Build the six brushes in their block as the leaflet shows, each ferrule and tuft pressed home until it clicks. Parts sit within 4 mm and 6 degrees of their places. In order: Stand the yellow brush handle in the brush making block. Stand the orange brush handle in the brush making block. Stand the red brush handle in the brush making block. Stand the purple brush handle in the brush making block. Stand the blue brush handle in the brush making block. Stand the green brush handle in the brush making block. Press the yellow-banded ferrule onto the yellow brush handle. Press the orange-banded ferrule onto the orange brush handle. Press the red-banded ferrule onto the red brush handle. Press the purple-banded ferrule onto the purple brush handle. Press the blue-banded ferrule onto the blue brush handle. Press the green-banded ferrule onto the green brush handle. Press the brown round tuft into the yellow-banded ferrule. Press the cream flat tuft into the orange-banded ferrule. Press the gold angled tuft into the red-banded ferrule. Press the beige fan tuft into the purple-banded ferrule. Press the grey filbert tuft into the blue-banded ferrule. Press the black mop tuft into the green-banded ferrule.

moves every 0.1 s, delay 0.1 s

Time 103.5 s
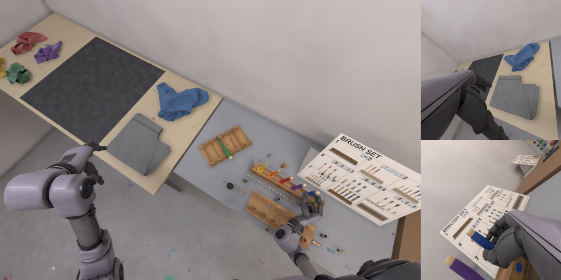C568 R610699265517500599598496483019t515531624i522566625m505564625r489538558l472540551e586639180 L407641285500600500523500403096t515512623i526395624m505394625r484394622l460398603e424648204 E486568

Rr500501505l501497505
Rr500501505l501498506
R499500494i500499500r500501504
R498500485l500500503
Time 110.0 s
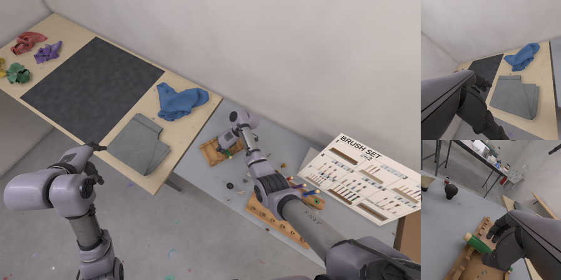C568 R520714324498600502414500449029t515525624i522568625m505569625r489540566l473538559e547640264 L407641285500600500523500403096t515512623i526395624m505394625r484394622l460398603e424648204 E486568

R500512500
R500509500
hold
R500501500
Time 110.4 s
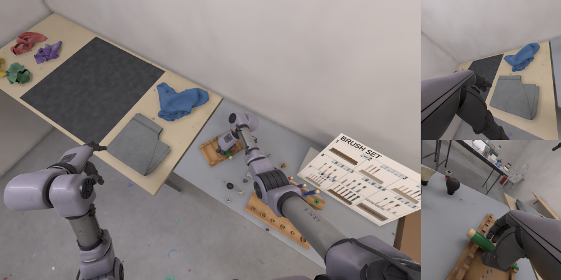C568 R519719324498600502414500449029t515525624i522568625m505569625r489540566l473538559e546638267 L407641285500600500523500403096t515512623i526395624m505394625r484394622l460398603e424648204 E486568

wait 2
Rt500502500i500498500m500497500
Rt500505500i500497500m500496500
Rt500503500i500497500m500496500
Rt500503500i500497500m500496500
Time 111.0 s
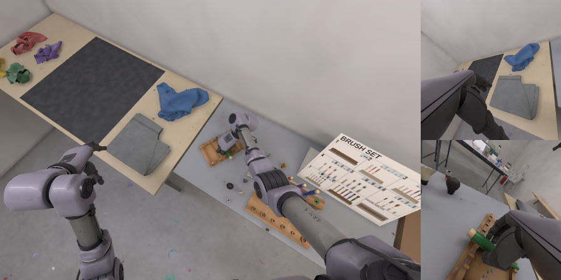C568 R519719324498600502414500449023t515528624i522566625m505566625r489540566l473538559e546638267 L407641285500600500523500403096t515512623i526395624m505394625r484394622l460398603e424648204 E486568

Rt500502500i500497500m500496500
Ri500497500m500496500
Rt500503500i500496500
Rt501505499i500498499m500497499r500500499
Rt502520494i499491497m500491496r500500497l500500498
Rt504532486i499485494m500485492
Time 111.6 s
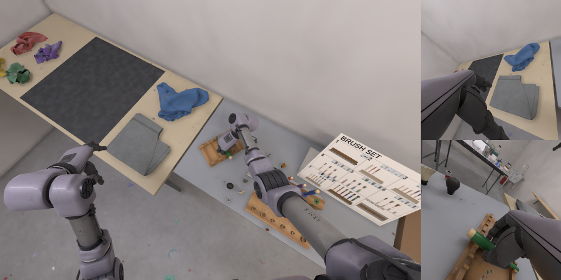C568 R519719324498600502414500449018t515530624i522563625m505562625r489540566l473538559e546638267 L407641285500600500523500403096t515512623i526395624m505394625r484394622l460398603e424648204 E486568

Ri499484494m500485492r500500497l500500497
Rt504530487m500484492r500500497
Rt504528488m500484493l500500498
Rt503527489i499485495m500485494r500500497l500500498
